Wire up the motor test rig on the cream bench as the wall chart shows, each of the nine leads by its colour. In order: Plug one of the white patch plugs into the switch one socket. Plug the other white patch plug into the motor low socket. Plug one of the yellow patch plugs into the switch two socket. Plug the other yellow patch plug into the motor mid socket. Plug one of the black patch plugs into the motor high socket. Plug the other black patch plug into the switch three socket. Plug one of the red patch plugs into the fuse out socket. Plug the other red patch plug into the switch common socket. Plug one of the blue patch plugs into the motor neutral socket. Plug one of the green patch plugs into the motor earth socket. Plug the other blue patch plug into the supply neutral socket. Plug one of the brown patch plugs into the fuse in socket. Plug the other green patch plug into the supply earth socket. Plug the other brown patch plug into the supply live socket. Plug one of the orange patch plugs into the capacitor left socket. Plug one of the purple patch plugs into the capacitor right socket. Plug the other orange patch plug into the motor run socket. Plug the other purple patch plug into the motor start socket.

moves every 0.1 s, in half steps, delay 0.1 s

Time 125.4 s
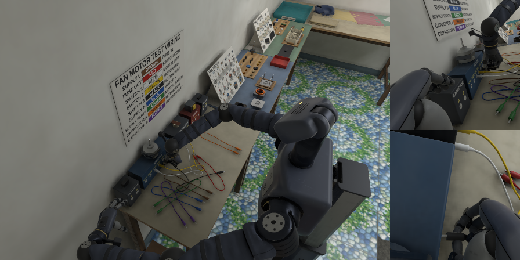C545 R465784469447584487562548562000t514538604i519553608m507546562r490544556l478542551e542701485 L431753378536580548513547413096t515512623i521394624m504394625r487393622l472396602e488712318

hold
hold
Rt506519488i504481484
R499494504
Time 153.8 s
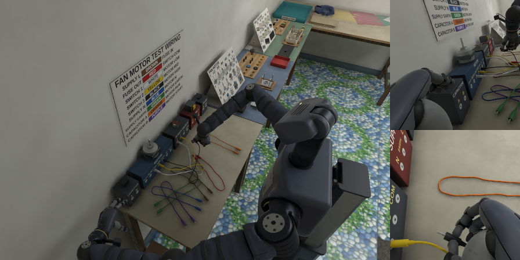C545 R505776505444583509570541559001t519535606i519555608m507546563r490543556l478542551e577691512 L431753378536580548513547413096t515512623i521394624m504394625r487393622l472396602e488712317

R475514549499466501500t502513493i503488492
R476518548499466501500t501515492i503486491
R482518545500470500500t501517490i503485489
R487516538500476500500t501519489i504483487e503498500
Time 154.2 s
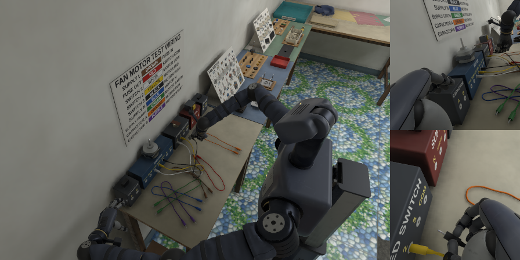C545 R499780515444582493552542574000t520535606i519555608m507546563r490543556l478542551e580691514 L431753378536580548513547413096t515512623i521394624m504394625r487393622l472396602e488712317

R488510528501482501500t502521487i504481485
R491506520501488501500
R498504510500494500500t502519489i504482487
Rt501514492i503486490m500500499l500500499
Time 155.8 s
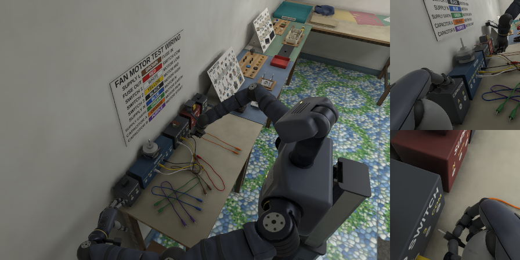C545 R497782521445582486542542580000t520535607i519555608m507546562r490543555l478542551e581691514 L431753378536580548513547413096t515512623i521394624m504394625r487393622l472396602e488711318

hold
hold
hold
hold
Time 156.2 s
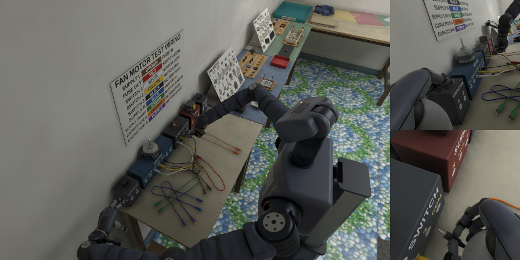C545 R497782521445582486542542580000t520535607i519555608m507546562r490543555l478542551e581691514 L431753378536580548513547413096t515512623i521394624m504394625r487393622l472396602e488711318

hold
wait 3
R497500500496496496500
R494498500495490491500
R494496500493488490500t499509496i502490493
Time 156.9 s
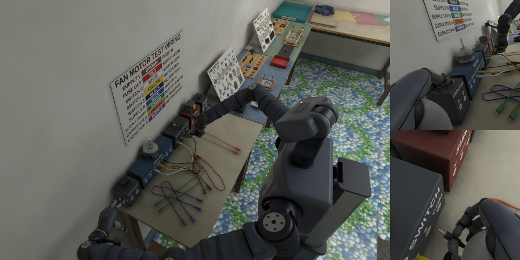C545 R497782521447583484542542580000t520535607i519555608m507546562r490543555l478542551e580691514 L431753378536580548513547413096t515512623i521394624m504394625r487393622l472396602e488711318

R496496501493488490500
R496496501495488489500
R496496501495488489500
hold
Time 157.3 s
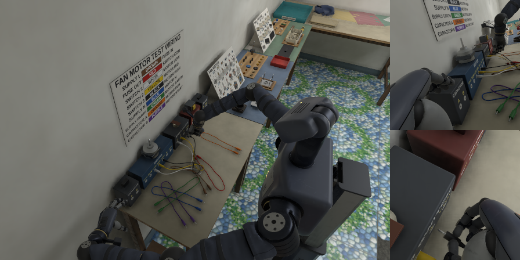C545 R496781520456586475538543582000t519535607i519555608m507546562r490543555l478542551e578690513 L431753378536580548513547413096t515512623i521394624m504394625r487393622l472396602e488711318

R500498500499498499500
R501500499
hold
hold
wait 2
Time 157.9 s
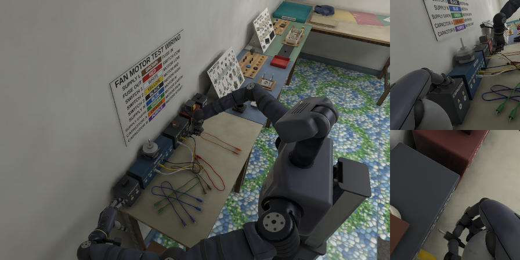C545 R496781520458587474537543582000t519535607i519555608m507546562r490543555l478542551e577690513 L431753378536580548513547413096t515512623i521394624m504394625r487393622l472396602e488711318

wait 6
R499500501
R497500503
R497500503
R497500503
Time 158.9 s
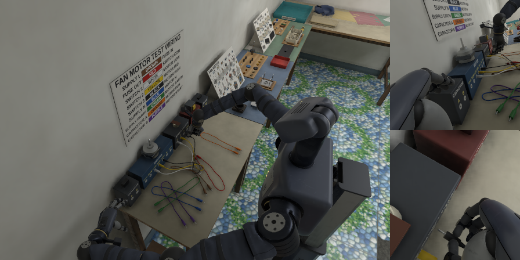C545 R496781520458587474537543582000t519535607i519555608m507546562r490543555l478542551e577690512 L431753378536580548513547413096t515512623i521394624m504394625r487393622l472396602e488711318

R494498503t498508496
hold
R496500501
R496502501
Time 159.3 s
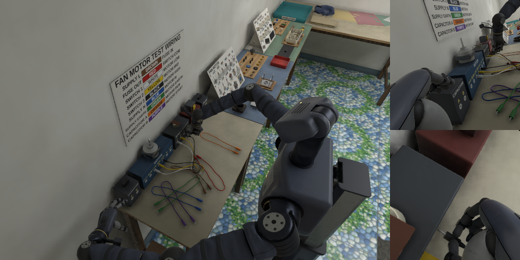C545 R495781521458587474537543582001t519535607i519555608m507546562r490543555l478542551e576690512 L431753378536580548513547413096t515512623i521394624m504394625r487393622l472396602e488711318

R496500501
hold
R499498501
R497500503
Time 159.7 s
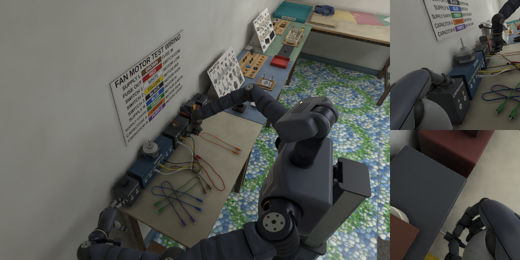C545 R494781521458587473537543582001t518535606i519555608m507546562r490543555l478542551e576691512 L431753378536580548513547413096t515512623i521394624m504394625r487393622l472396602e488711318

R496500501
R496500501
hold
R497498503t500511495i503487491r500500501
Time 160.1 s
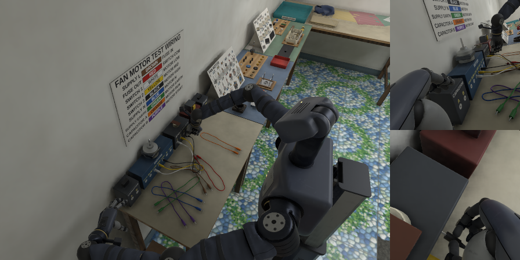C545 R493781522458587474537543582001t518535607i519555608m507546562r490543555l478542551e575691512 L431753378536580548513547413096t515512623i521394624m504394625r487393622l472396602e488711318

R497498503i503488491
R497498503
R496498504t501513493i503486490
Rt502516491i504484488
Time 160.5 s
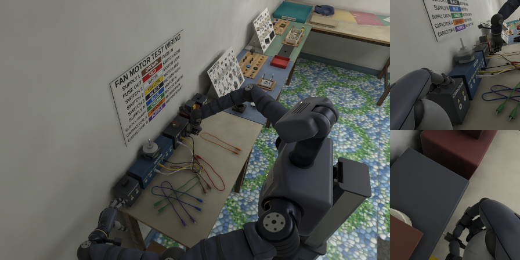C545 R493781522458587474537543582001t517534607i519555608m507546562r490543556l478542551e575691512 L431753378536580548513547413096t515512623i521394624m504394625r487393622l472396602e488711318

R494500503t502518490i504483487
Rt503520488i505481485
R500500500t503521487
hold
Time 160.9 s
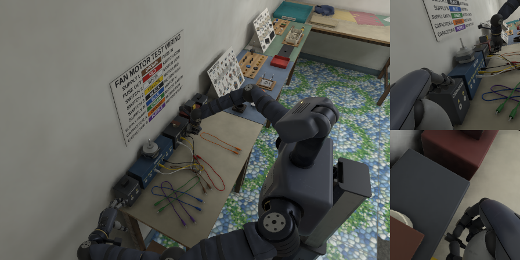C545 R493781522458587474537543582001t517535607i519555608m507546562r490543556l478542551e575691511 L431753378536580548513547413096t515512623i521394624m504394625r487393622l472396602e488711318

hold
hold
hold
hold
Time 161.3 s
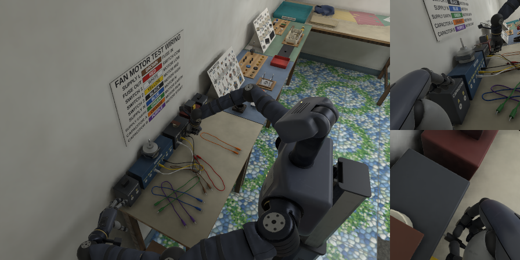C545 R493781522458587474537543582001t517535607i519555608m507546562r490543556l478542551e575691512 L431753378536580548513547413096t515512623i521394624m504394625r487393622l472396602e488711318

R497500500t503519489i504482487r500501499
R497498500t503517490i504484488
R496496501t503519489i504482487
R494496503t503521487i504481485
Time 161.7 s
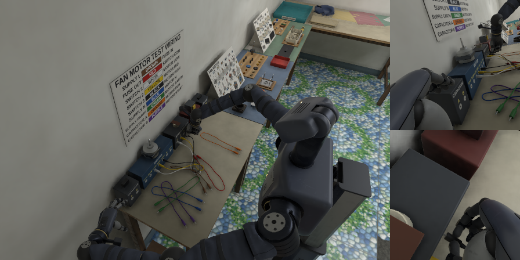C545 R493781522458587474537543582001t517535607i519555608m507546562r490544555l478542551e575691511 L431753378536580548513547413096t515512623i521394624m504394625r487393622l472396602e488711318

R491496503
R490496504
R490498504
R487498504
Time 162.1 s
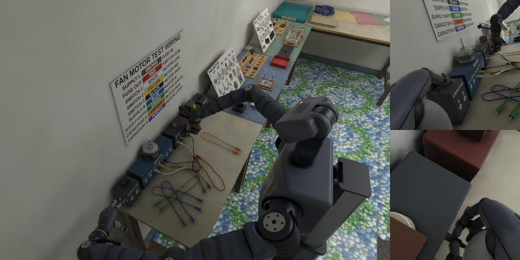C545 R492781523458587474537543582000t517535607i519555608m507546562r490544555l478542551e574691511 L431753378536580548513547413096t515512623i521394624m504394625r487393622l472396602e488711318

R484498504
R484498504
R483500505
R483500505
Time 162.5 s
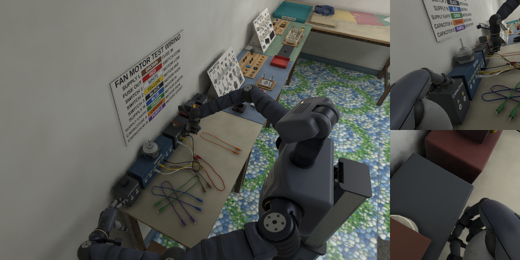C545 R492781523458587474537543582000t515535607i519555608m507546562r490544555l478542551e573691511 L431753378536580548513547413096t515512623i521394624m504394625r487393622l472396602e488711318

R481498507
R480500505
R480500505
R483500505
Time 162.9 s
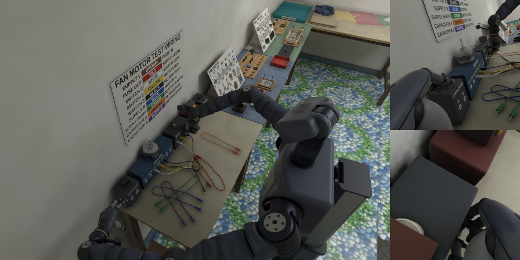C545 R490781524458587474537543582000t514535606i519555608m507546562r490544555l478542551e572692510 L431753378536580548513547413096t515512623i521394624m504394625r487393622l472396602e488711318

R479500507
hold
hold
hold
R484500504
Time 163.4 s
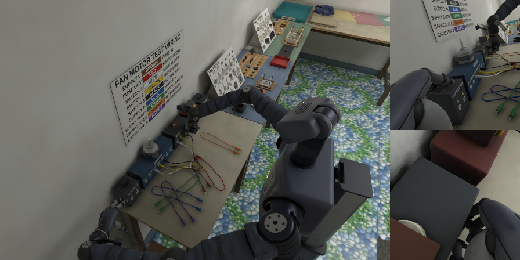C545 R490781524458587474537543582001t513535606i519555608m507546562r490544555l478542551e571692510 L431753378536580548513547413096t515512623i521394624m504394625r487393622l472396602e488711318

R489500503
R490500501
R493500498
R494500497
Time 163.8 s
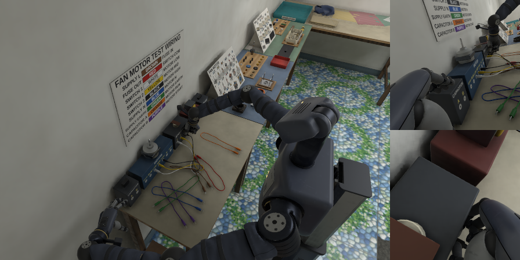C545 R490781524458587474537543582001t513535606i519556608m507546562r490544555l478542551e572692510 L431753378536580548513547413096t515512623i521394624m504394625r487393622l472396602e488711318

R499500496
R500500494
R503500494
hold
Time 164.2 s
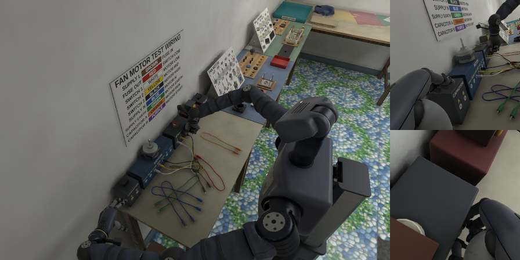C545 R490781524457587474537543582001t514535606i519556608m507546562r490544555l478542551e573691511 L431753378536580548513547413096t515512623i521394624m504394625r487393622l472396602e488711318

hold
hold
R504500493
R507500490
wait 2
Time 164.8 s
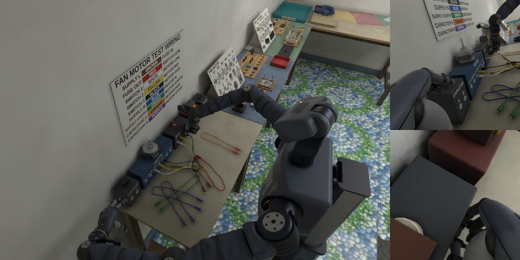C545 R491781524457587474537543582001t516535607i519556608m507546562r490544555l478542551e573691511 L431753378536580548513547413096t515512623i521394624m504394625r487393622l472396602e488711318

hold
hold
hold
R501498499500500500500
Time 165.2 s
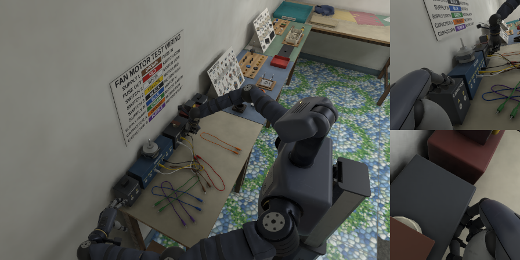C545 R491781523457587474537543582000t517535607i519556608m507546562r490544555l478542551e573691511 L431753378536580548513547413096t515512623i521394624m504394625r487393622l472396602e488711318

hold
Rt502520487
hold
Rt501515491i502485490
Rt500505498i500495498
